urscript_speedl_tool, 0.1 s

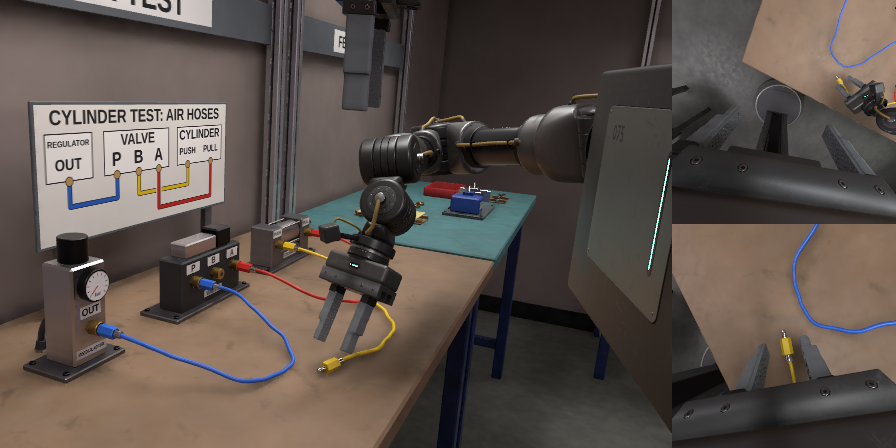R 21 354 794, -33 87 -36, -74 0 67, 42. L 26 6 550, 0 100 0, 16 0 99, 110. Camera 403, 1 23 97, 100 -6 0

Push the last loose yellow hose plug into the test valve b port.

speedl(in_tool([-0.037, 0.001, 0.066, 0.00, 0.00, 0.00]), a=5) # right
rq_move(169) # right
speedl(in_tool([0.000, 0.000, 0.000, 0.00, 0.00, 0.00]), a=5) # left
rq_move(0) # left
